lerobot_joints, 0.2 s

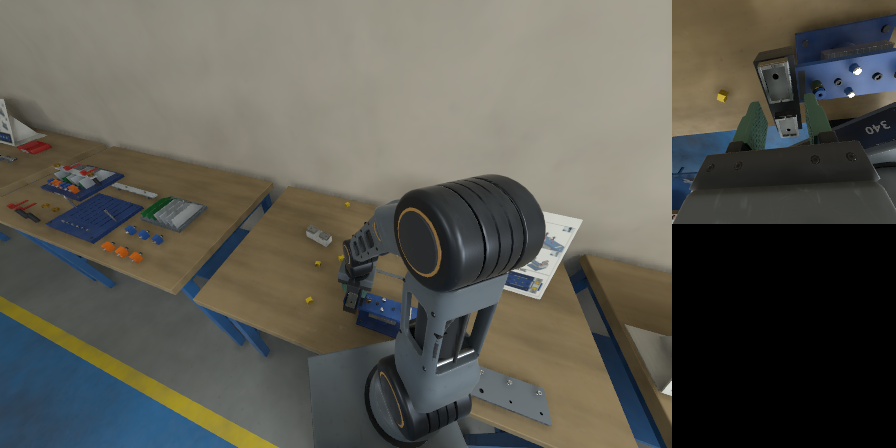R joints -8 9 142 -1 28 37, 339 36 138, 2 0 -100, -48 -88 -1, 48. Torso joints 584. Base. Head -10 46. Camera 19 152 763, 68 -12 -72, -17 -98 0
{"j1.pos": -7.6, "j2.pos": 8.7, "j3.pos": 142.3, "j4.pos": -0.5, "j5.pos": 28.2, "j6.pos": 36.7, "grip.pos": 51, "t1.pos": 584.5, "forward.pos": 0.0, "left.pos": 0.0, "turn_left.pos": 0.0, "pan.pos": -10.0, "tilt.pos": 46.0}

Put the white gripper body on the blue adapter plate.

{"j1.pos": -8.1, "j2.pos": 7.4, "j3.pos": 137.5, "j4.pos": -0.4, "j5.pos": 34.2, "j6.pos": 33.1, "grip.pos": 51, "t1.pos": 584.5, "forward.pos": 0.0, "left.pos": 0.0, "turn_left.pos": 0.0, "pan.pos": -9.9, "tilt.pos": 46.0}
